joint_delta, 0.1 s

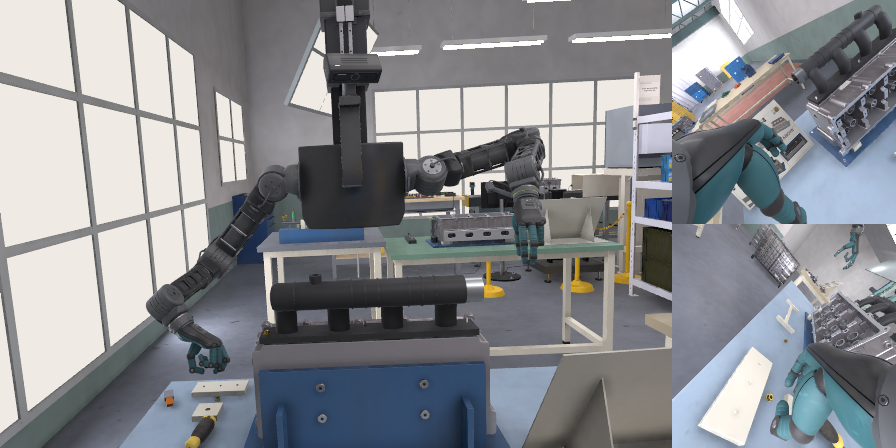R joints -14 39 11 95 81 -77 -99, 398 -400 62, 23 2 -97, 11 99 5, 12, tips 17 28 106, 17 66 108, 6 43 74, -10 40 66. L joints 35 109 -41 130 84 -42 26, 430 397 348, 0 -1 -100, -99 17 0, 80, tips 15 1 124, 23 -95 125, 6 -95 126, -10 -40 66. Torso joints 403. Base. Camera 1544 -35 583, -99 -1 -12, -1 100 -5

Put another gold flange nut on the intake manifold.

R496499495470509500427501t500500500i500500500m500500500r500500500 L500499501500499499500499t500500500i500500500m500500500r500500500 B500500500
